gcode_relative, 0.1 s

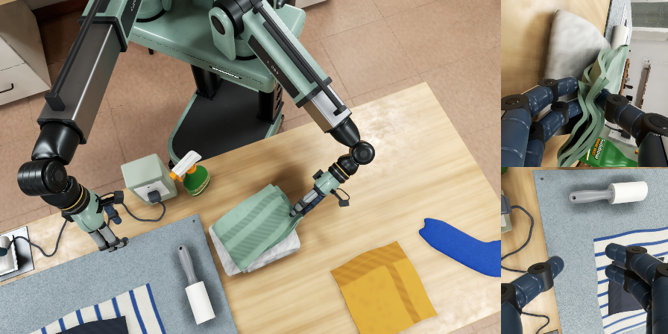R 693 148 1154, 10 29 -95, 71 65 27, 40, tips 0 -29 146, 12 28 146, -12 28 146. L 437 503 953, 82 -41 -41, 36 -18 91, 11, tips 0 18 146, 12 -15 147, -12 -6 147. Camera 700 507 2008, -30 -16 -94, -41 91 -2

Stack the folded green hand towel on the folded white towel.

T2 G91 G1 X2.3 Y2.0 Z0.6 A-0.3 B0.0 C-0.6 S0.6
